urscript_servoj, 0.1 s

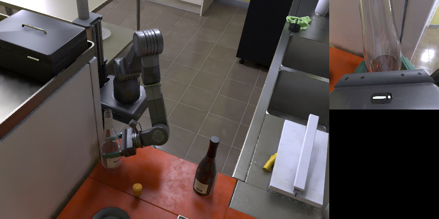R joints 44 49 92 -63 86 -36, 233 -482 94, -84 -43 -34, -46 89 0, 79. Torso joints 455. Camera 733 -1199 1106, -26 69 -68, 91 40 7
servoj([0.7645, 0.8528, 1.6060, -1.1027, 1.4979, -0.6369])
rq_move(71)
set_torso([0.455])

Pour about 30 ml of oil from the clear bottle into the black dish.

servoj([0.7644, 0.8527, 1.6057, -1.1024, 1.4985, -0.6385])
rq_move(94)
